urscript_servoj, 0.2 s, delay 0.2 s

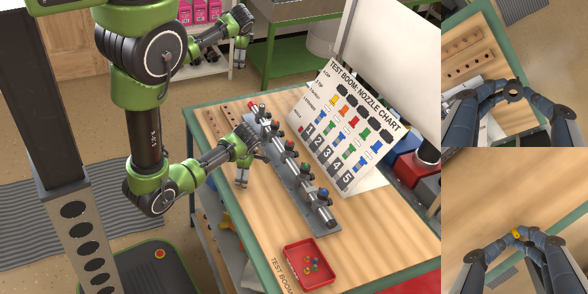R joints -17 -10 96 19 -61 140, 404 -102 892, -9 -12 -99, -62 -77 16, 0, tips 0 -8 145, 12 13 148, -12 3 144. L joints 5 21 83 -28 -75 -134, 636 322 1044, 0 0 -100, 64 77 0, 22, tips 0 20 144, 12 -20 146, -12 -19 146. Torso joints 816. Base. Camera -94 -806 1904, 36 61 -70, 88 -48 3
servoj([-0.2966, -0.1702, 1.6830, 0.3330, -1.0724, 2.4462]) # right
rq_move(255) # right
set_thumb([0.000, -0.008, 0.145]) # right
set_index([0.012, 0.013, 0.148]) # right
set_middle([-0.012, 0.003, 0.144]) # right
servoj([0.0890, 0.3631, 1.4564, -0.4950, -1.3127, -2.3454]) # left
rq_move(210) # left
set_thumb([0.000, 0.020, 0.144]) # left
set_index([0.012, -0.020, 0.146]) # left
set_middle([-0.012, -0.019, 0.146]) # left
set_torso([0.816])
set_base([0.000, 0.000, 0.0000])

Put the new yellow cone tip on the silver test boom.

servoj([-0.3147, -0.1551, 1.8106, 0.3084, -1.2052, 2.5060]) # right
set_thumb([0.000, -0.001, 0.142]) # right
set_index([0.012, 0.002, 0.144]) # right
rq_move(240) # left
set_thumb([0.000, -0.004, 0.133]) # left
set_index([0.012, 0.001, 0.138]) # left
set_middle([-0.012, 0.003, 0.137]) # left
set_base([0.000, 0.000, 0.0003])
